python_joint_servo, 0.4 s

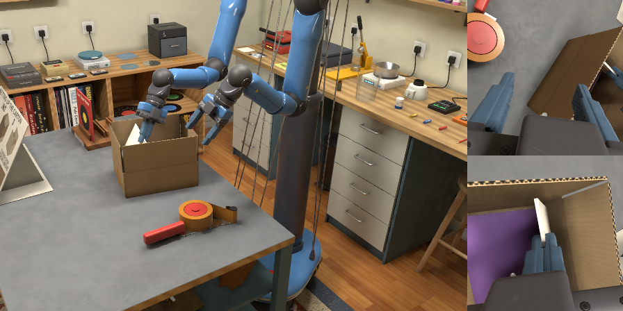R joints -24 18 87 3 -71 -62, 615 32 184, 50 27 -82, 87 -16 47, 3. L joints 12 1 127 18 -96 15, 508 235 271, 53 -21 -82, 23 -90 38, 70. Torso joints 845. Base. Camera 1163 1430 931, -49 -73 -48, -84 54 3
right.servo_j([-0.414, 0.311, 1.526, 0.053, -1.234, -1.074])
right.gripper.move(0.003)
left.servo_j([0.210, 0.010, 2.209, 0.322, -1.684, 0.263])
left.gripper.move(0.070)
torso.move(0.845)
base.move(0.000, 0.000, 0.000)

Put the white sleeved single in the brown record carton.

right.servo_j([-0.414, 0.309, 1.486, 0.055, -1.192, -1.077])
right.gripper.move(0.000)
